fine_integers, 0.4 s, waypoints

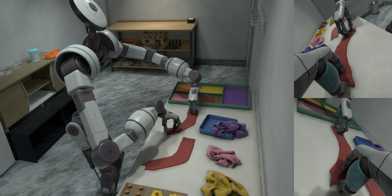R 503 27 21, 0 0 -100, 79 62 0, 31, tips 21 32 153, 30 83 154, 6 83 154. L 629 297 21, 0 0 -100, -4 100 0, 31, tips 21 -32 153, 30 -84 155, 6 -85 155. Base. Camera 716 -1452 1024, -21 87 -45, 98 20 -7
50301,2679,2057,-13759,-28238,-44,3102,2123,3194,15291,2958,8329,15450,560,8341,15403,62880,29702,2144,-563,31386,-37,3131,2117,-3250,15328,2955,-8387,15467,610,-8453,15455,0,0,0

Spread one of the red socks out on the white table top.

50397,2670,1733,-13771,-28209,29,0,2369,6047,14574,2957,6664,15029,658,7538,15178,62909,29774,1734,-562,31412,-39,0,2358,-5837,14562,2953,-6765,15022,611,-7618,15162,2,1,0
